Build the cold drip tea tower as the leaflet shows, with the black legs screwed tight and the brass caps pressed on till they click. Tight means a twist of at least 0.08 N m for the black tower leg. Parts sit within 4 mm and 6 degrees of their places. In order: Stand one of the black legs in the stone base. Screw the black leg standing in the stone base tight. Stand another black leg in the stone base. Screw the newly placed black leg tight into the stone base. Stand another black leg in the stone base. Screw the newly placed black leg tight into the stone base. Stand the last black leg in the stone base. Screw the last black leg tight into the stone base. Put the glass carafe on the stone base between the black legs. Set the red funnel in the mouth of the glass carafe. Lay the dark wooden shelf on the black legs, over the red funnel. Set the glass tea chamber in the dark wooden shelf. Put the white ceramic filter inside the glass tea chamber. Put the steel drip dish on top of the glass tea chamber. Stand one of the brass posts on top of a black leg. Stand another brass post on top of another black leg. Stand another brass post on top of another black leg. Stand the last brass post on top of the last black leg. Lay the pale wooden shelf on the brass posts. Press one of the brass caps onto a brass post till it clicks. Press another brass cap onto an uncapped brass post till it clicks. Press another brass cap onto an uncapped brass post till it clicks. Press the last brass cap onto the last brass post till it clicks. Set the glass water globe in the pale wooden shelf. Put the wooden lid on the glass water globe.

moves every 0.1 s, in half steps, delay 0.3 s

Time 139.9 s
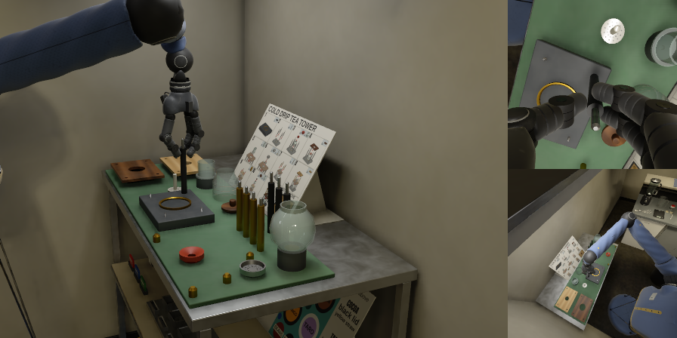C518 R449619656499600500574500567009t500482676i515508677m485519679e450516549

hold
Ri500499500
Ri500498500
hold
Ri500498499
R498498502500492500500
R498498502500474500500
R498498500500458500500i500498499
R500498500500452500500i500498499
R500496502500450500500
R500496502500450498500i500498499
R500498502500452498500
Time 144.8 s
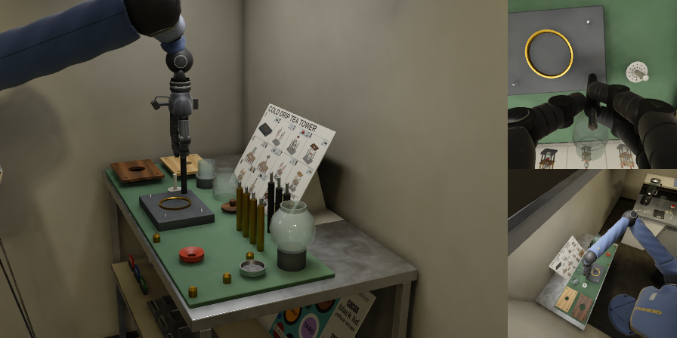C518 R449619655500600500472500596004t500482676i515504677m485513678e448511549

R498498502498520500500
R498498502498522500500
R498498502500522500500
R498498502500522500500
R498496502500522500500
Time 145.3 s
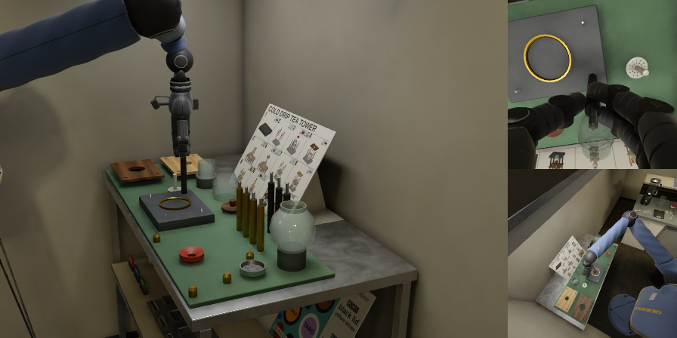C518 R449619655500600500485500599004t500482676i515504677m485513678e449513550

R497496504500522500500t500506498m500494498
R498498502500522500500
R498498502500520500500m500493498
R498496502500520500500t500506498
R498498502500522500500i500499499m500492497
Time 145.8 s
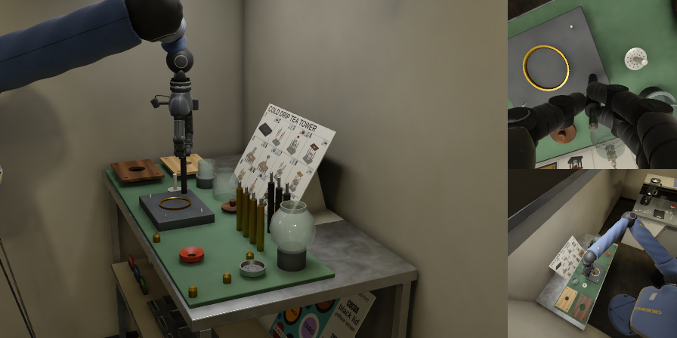C518 R449619656499600500506500600003t500482676i515502677m485513678e449515549

R498498502500522500500t500506498
R498496502500522500500m500491497
R497496504500522500500t500507498
R497496504498522500500
R498496502498522500500
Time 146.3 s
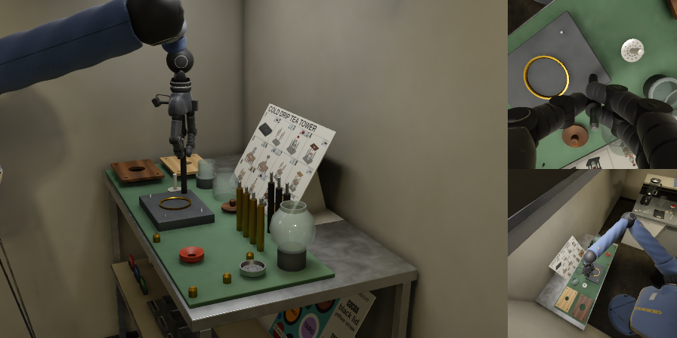C518 R449619655499600500526500597002t500483676i515502676m485513678e450516549

R498498502500494500500i500501501m500490496
hold
hold
hold
hold
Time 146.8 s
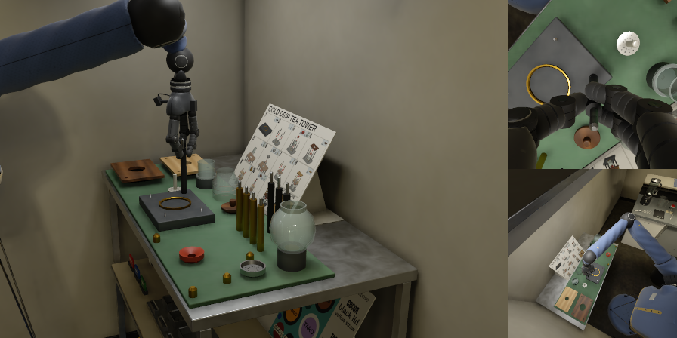C518 R449619656499600500534500594001t500483676i515501676m485513679e450517549

Rt500504498m500494498
Rt500501500m500499500
Rt500499500i500501500m500501500
Rt500497500i500503500m500503500
Rt500496500i500505500m500504500
Rt500496500i500506501m500504500
Rt500499500i500506501m500503500
Rt500502500i500505501
Rt500503500
hold
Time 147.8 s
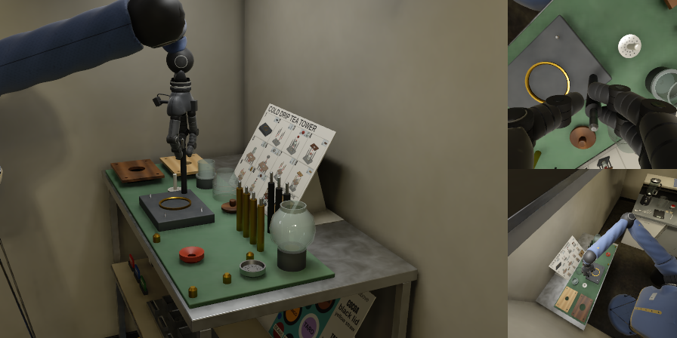C518 R449619656499600500533500594011t500478677i515506676m485518679e450517549

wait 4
Ri500499500
hold
hold
R498498502500492500500
R498498502500472500500i500498499
R498498502500454500500
R498496502500446500500
R498496502500446500500
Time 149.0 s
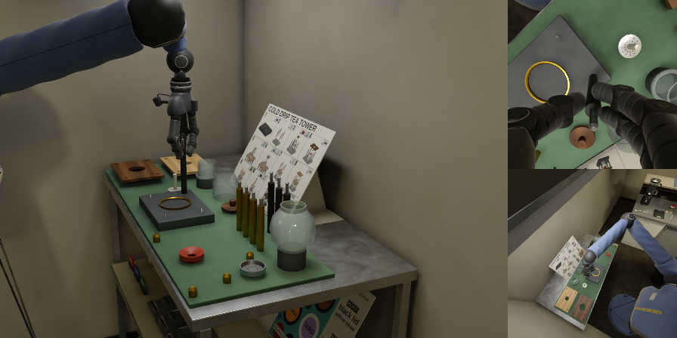C518 R449619656499600500528500596010t500481677i515508677m485519679e450517549

R498498502500448500500t500501499
R498498502500456500500
R498498502500476500500
hold
hold
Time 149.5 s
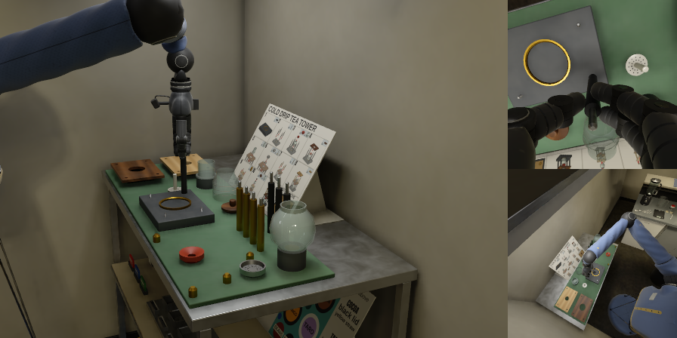C518 R449619655499600500480500598010t500481677i515507676m485519679e450515549

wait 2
Rt500502500
R499498504i500499500
hold
R498498502
hold
Rt500501499i500499501m500493499
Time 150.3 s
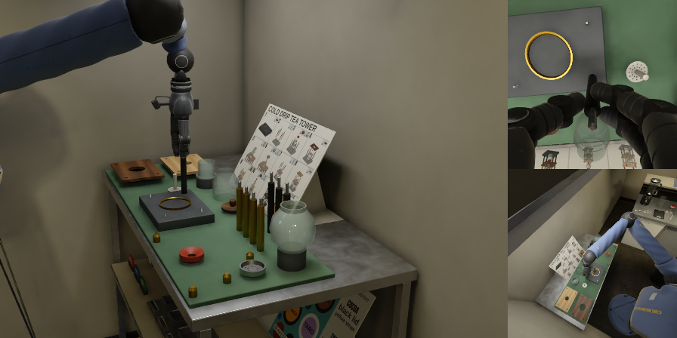C518 R449619656499600500474500597010t500481677i515507676m485519679e449515550

hold
Ri500500501m500493499
Rt500500501m500495500
Rt500502499i500499499m500498499
Rt500509497i500494498m500494497
Rt500513495i500492497m500492496
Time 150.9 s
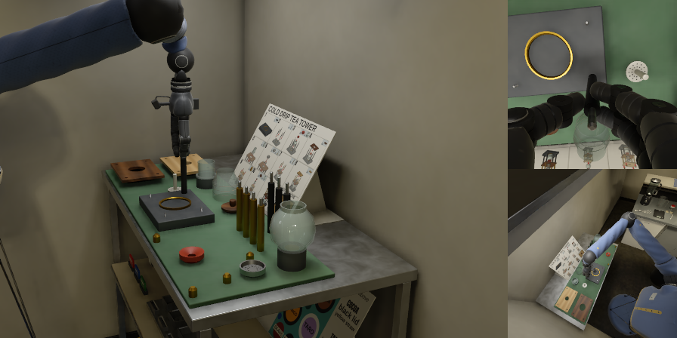C518 R449619656499600500474500597007t500480677i515507678m485512679e449515550

hold
Rt500512495i500493497m500491496
hold
hold
Rt500513495i500493497m500489496
Rt500515494i500492496m500488495
R498496502t500516493
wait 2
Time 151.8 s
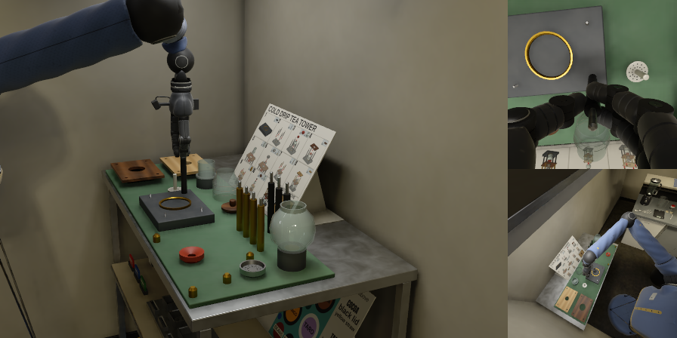C518 R449619655499600500474500597001t500483676i515502676m485512678e450515549

hold
hold
R496496501
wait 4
R498496502500502500500
R498496502500512500500
R498496502500520500500t500514494i500496498
R496496501500522500500t500510495i500499499m500490496
R496496501500522500500t500512495i500497499m500489496
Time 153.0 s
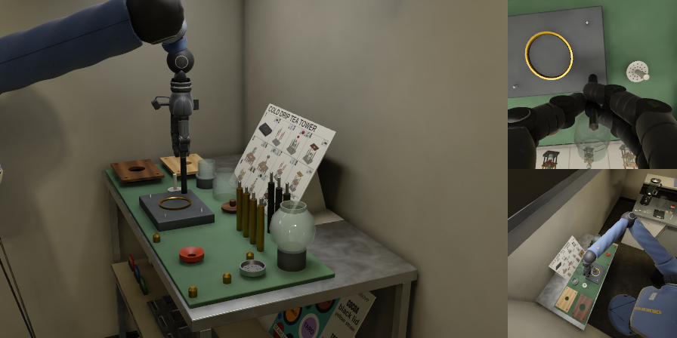C518 R449619655499600500478500597000t500483676i515499675m485512678e450515549

R498496502498522500500t500513494i500496498m500487495
R498496502498522500500t500514494m500486494
R497496504500522500500t500514494i500495498m500485494
R498496502500522500500i500496498
R498496502500522500500
